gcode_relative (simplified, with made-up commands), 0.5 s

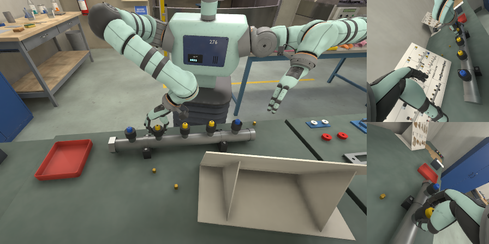R 444 -124 107, 0 0 -100, 14 -99 0, 29, tips 14 19 104, 21 60 105, 5 61 105. L 369 263 230, 0 0 -100, -86 50 0, 81, tips 13 10 103, 20 -89 104, 5 -89 105. Base. Camera 860 44 528, -75 -13 -65, -18 98 0

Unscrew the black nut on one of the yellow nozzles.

T1 G91 G1 X-0.6 Y0.5 Z0.7 A-0.1 B0.0 C59.9 S13.8
T1 M100 (thumb) 0.9 3.9 -3.0
T1 M100 (index) -0.4 -1.1 -1.1
T1 M100 (middle) 0.2 -2.7 -0.9
T2 G91 G1 X-0.6 Y0.3 Z0.1
